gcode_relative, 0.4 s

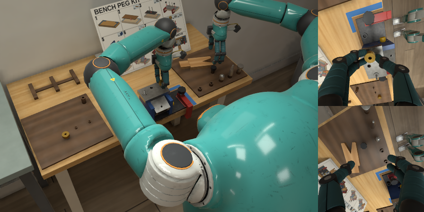R 515 -307 142, 0 0 -100, -93 38 0, 76, tips 0 -47 146, 12 46 147, -12 46 147. L 492 -42 130, 0 0 -100, -95 31 0, 16, tips 0 17 146, 12 -17 147, -12 -16 146. Base. Camera -182 425 934, 54 -37 -75, -53 -85 3

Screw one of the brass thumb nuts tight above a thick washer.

T1 G91 G1 X0.0 Y0.0 Z0.0 A0.0 B0.0 C0.0 S76.6
T2 G91 G1 X1.3 Y0.6 Z0.0 A-0.3 B-0.2 C-35.9 S1.2
